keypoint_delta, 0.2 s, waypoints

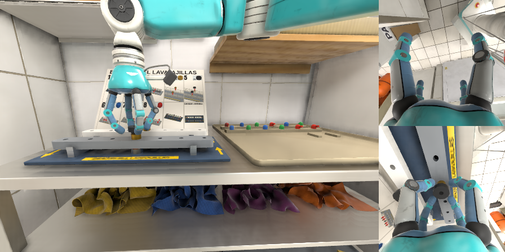R -126 60 284, -1 100 0, -80 -1 -60, 40, tips 0 -27 123, 26 0 123, 0 27 123, -26 0 123. L -404 6 -105, 0 100 0, 83 0 56, 126, tips 0 73 123, 73 0 123, 0 -73 123, -73 0 123. Base. Head -34 12. Camera 133, 0 20 98, 100 0 0

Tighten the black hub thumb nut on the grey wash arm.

R500500501477500513525501486t500500500i499500500m500500500r501500500 L500500500 B500500500
